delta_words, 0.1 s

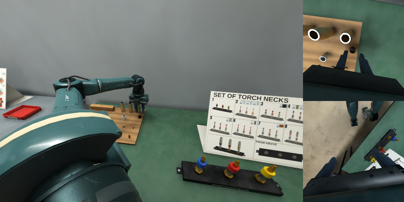R 326 147 -57, 0 100 0, -64 0 77, 110. L -76 419 547, 0 100 0, 97 0 -25, 35. Base. Head 50 32. Camera 488, 0 53 85, 100 0 0

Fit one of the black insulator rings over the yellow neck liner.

L down 3 near 1 B500500500
